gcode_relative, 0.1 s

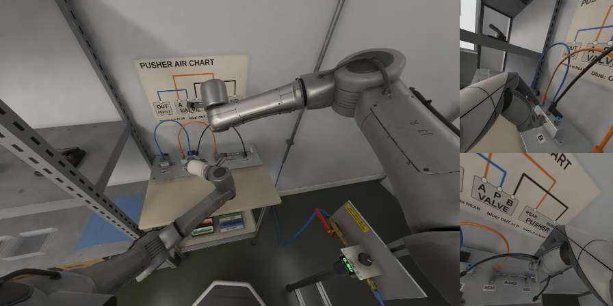R 710 73 291, 14 -1 -99, 98 -12 14, 0, tips 17 44 135, 18 55 135, 7 48 67, -11 46 60. L 651 197 115, 80 21 -56, 8 -97 -25, 13, tips 15 -30 134, 17 -71 136, 7 -47 80, -11 -43 71. Base. Head 3 44. Camera 138 5 670, 71 4 -70, 5 -100 0

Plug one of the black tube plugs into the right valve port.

T2 G91 G1 X0.0 Y0.0 Z0.0 A0.0 B0.0 C0.0 S12.5
